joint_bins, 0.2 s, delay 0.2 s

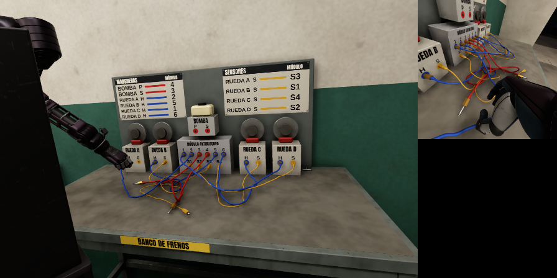R joints 75 -9 144 111 -7 -15 -2, 253 -405 110, 35 -32 -88, -85 -51 -16, 13, tips 14 21 90, 14 58 92, 5 36 62, -8 33 55, -18 32 50. Torso joints 935. Base. Camera -701 -34 423, 72 -66 -22, -68 -73 -7

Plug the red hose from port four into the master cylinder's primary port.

126 126 128 131 123 128 138 42 128 128 128 128 128 128 128 128 128 128 128 128 128 128 128 128 128 128 128
